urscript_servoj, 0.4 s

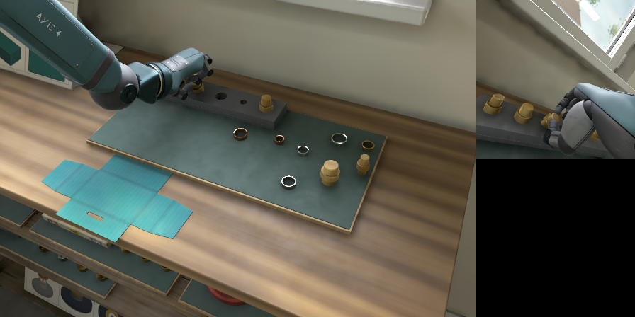R joints 0 36 116 -37 14, 687 19 54, 48 15 -87, 87 -20 44, 5, tips 18 31 106, 18 60 108, 6 43 71. Torso joints 480. Camera 170 -525 584, 53 46 -71, 62 -79 -5
servoj([0.0066, 0.6245, 2.0305, -0.6450, 0.2506])
rq_move(241)
set_thumb([0.018, 0.031, 0.106])
set_index([0.018, 0.060, 0.108])
set_middle([0.006, 0.043, 0.071])
set_torso([0.480])

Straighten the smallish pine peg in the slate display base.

servoj([0.0008, 0.5735, 1.9575, -0.3826, 0.1770])
rq_move(252)
set_thumb([0.017, 0.034, 0.104])
set_index([0.018, 0.056, 0.106])
set_middle([0.006, 0.044, 0.067])
